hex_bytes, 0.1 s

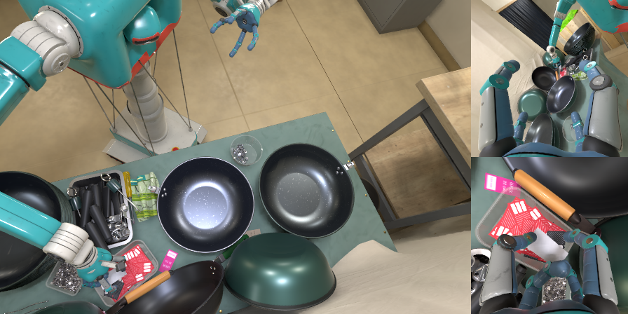R -241 886 -23, 25 90 -35, -84 2 -54, 56, tips 0 -35 124, 36 0 123, 0 35 124, 17 0 79. L 72 623 637, -51 9 -85, -85 12 52, 115, tips 0 64 124, 64 0 124, 0 -64 124, -64 0 124. Camera 987, 12 92 37, 99 -13 0

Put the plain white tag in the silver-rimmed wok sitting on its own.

83172D76A848812783AC38008008008008008008008008008008008007817D38AE81D7828453708007EB8017CB800802800835802835800802
